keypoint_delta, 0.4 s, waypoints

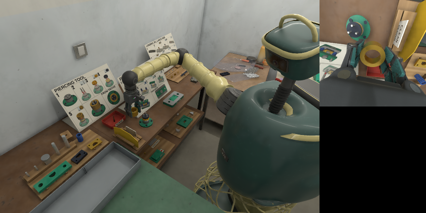R -159 743 864, 0 100 0, -71 0 -71, 55. Base. Camera 866, 0 63 78, 100 0 0

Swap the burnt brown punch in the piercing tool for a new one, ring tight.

R534499513469501508536500490 B500500500
